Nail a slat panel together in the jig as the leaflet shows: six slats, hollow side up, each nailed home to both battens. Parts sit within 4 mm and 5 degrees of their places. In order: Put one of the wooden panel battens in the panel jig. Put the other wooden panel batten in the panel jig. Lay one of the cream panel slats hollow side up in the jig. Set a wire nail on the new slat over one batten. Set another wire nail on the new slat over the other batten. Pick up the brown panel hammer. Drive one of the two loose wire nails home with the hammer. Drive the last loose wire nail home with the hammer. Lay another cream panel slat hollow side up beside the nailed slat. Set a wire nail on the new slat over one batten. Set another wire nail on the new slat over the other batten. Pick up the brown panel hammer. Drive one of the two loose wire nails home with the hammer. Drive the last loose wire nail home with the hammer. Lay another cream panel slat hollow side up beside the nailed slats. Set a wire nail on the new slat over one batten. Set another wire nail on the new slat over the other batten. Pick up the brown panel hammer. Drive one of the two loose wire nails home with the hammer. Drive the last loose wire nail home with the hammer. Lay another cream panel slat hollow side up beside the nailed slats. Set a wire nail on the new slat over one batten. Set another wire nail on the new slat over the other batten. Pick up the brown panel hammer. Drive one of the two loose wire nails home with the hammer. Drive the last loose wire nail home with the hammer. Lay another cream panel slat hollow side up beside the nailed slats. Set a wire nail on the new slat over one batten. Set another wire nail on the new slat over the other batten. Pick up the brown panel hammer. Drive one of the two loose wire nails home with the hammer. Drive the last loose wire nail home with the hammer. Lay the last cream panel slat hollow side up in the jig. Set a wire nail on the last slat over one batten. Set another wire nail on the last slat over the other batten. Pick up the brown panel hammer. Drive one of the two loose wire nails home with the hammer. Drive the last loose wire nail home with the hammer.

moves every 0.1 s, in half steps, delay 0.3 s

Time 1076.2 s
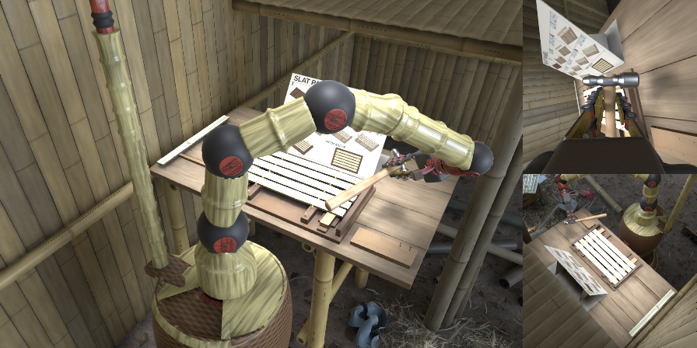C538 R597692502460559570539580455024e531605441

R431478479531518514500
R429480478531518514500
R428480479530516511500
R429480480530516511500
R429480480531516514500
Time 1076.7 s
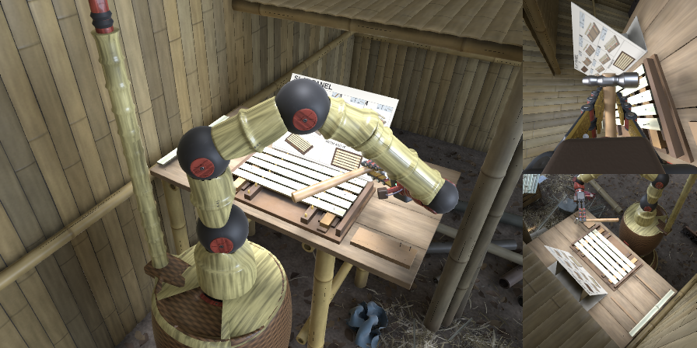C538 R579687497469533589523594474024e517601434

R431480479531516514500
R431480479530516511500
R432480480530516511500
R434480481529516512500
R447484485523512510500
